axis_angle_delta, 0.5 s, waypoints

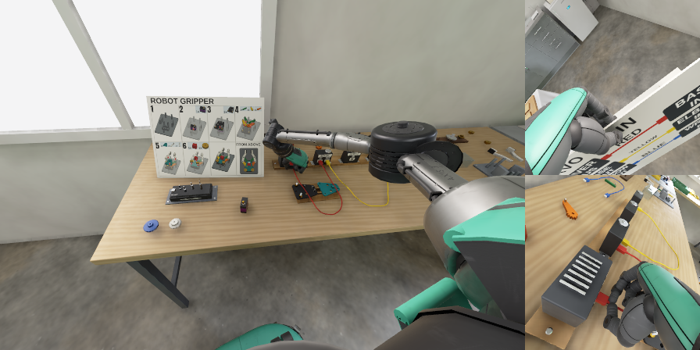R 579 -374 28, 16 -4 -99, -25 -97 -1, 0, tips 17 38 107, 20 51 108, 7 43 68, -10 42 60, -21 40 54. L 105 623 380, -7 -14 -99, -45 -88 15, 0, tips 15 -38 125, 21 -51 126, 5 -52 124, -13 -51 122, -28 -53 109. Base. Camera 112 -32 533, 66 -29 -69, -38 -93 3

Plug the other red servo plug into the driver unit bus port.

right position: -0.1 0.0 0.0; gripper: 1.1; thumb: 0.0 -1.0 0.0; index: -0.3 1.4 -0.1; middle: 0.0 0.0 0.6; ring: 0.0 -0.1 0.5; little: 0.1 -0.2 0.3
left position: 0.0 0.0 0.1; thumb: 0.1 -2.0 -0.8; index: -0.1 1.4 -0.6; middle: -0.1 0.3 -0.1; ring: 0.0 0.2 -0.1; little: 0.0 0.0 0.0
